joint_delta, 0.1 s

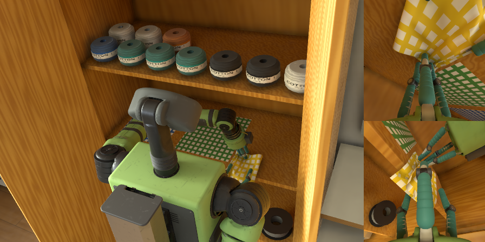R joints -31 -7 -28 118 -106 -21 -5, 422 -53 4, 100 0 0, 0 0 100, 77. L joints 80 16 -88 96 63 -79 -34, 511 -33 18, 31 -14 -94, -85 40 -34, 18. Torso joints 682. Camera -535 -449 1073, 67 43 -61, 45 -88 -13

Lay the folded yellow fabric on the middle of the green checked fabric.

R488507487525530492462500 L499499499498500501499501
